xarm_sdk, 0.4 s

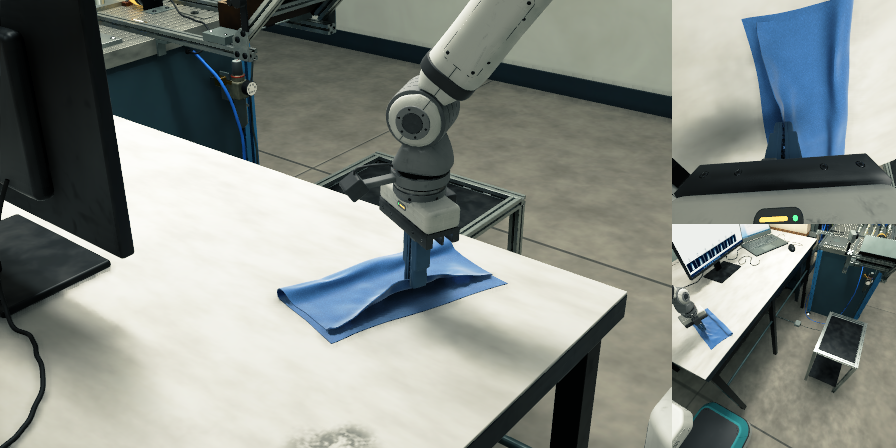R 504 116 35, 5 -1 -100, 93 -37 5, 2. Camera -68 900 616, 59 -66 -46, -76 -65 -3
arm.set_servo_cartesian([504.0, 115.6, 34.7, 177.2, -0.3, 68.1])
arm.set_gripper_position(14)

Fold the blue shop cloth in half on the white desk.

arm.set_servo_cartesian([493.6, 122.1, 59.4, 172.2, -0.4, 68.1])
arm.set_gripper_position(3)
